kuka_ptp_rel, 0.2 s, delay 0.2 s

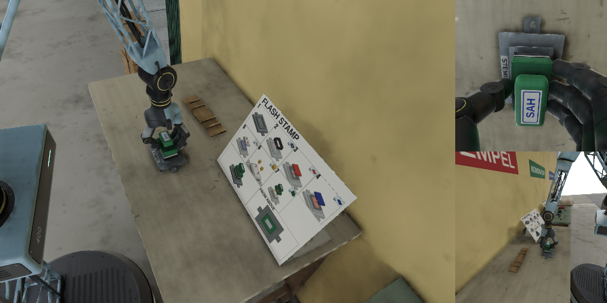R joints -43 37 -6 126 13 17 15, 467 312 867, 1 0 -100, 98 19 1, 44, tips 0 -35 175, 30 32 178, 0 32 178, -30 33 178. Torso joints 555. Base. Camera 423 -394 1616, 24 62 -75, 96 -28 8

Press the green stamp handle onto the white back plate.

PTP_REL {A1 0.12, A2 0.72, A3 0.20, A4 -0.26, A5 0.10, A6 -0.43, A7 -0.03}
GRIP(29.0)
